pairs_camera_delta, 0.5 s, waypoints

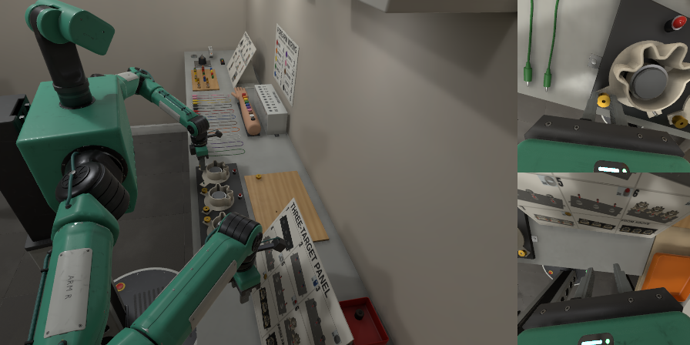R -45 286 765, -4 78 62, 48 56 -67, 36. L -257 -31 1435, -3 78 63, 34 60 -73, 22. Base. Camera 900, 3 -78 -62

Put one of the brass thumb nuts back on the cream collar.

R: position x=+0 y=+0 z=+0 rotation rx=+0.3 ry=-0.2 rz=+0.0 | L: position x=+0 y=+2 z=+1 rotation rx=-1.5 ry=+33.5 rz=+26.9 grip=-22 | base forward=+0 left=+0 turn_left=+0.0
